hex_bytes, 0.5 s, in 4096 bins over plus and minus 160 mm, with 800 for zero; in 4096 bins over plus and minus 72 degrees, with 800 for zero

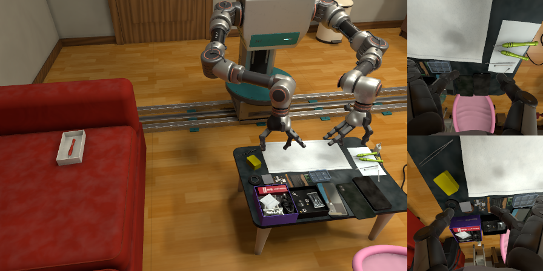R 285 801 849, 3 98 -19, 100 -2 7, 70, tips 0 -51 145, 23 103 129, 0 37 147, -23 103 129. L 597 801 874, -1 98 -19, 100 2 7, 72, tips 0 51 145, 23 -103 129, 0 -38 147, -23 -103 129. Base. Camera 1192, 0 66 75, 100 1 0

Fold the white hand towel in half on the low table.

791809AE47E376E7FCAF48008B08018008008008007808018008008007747BEAE481975D7FAAAE800754807800800800800881804800800800800804800
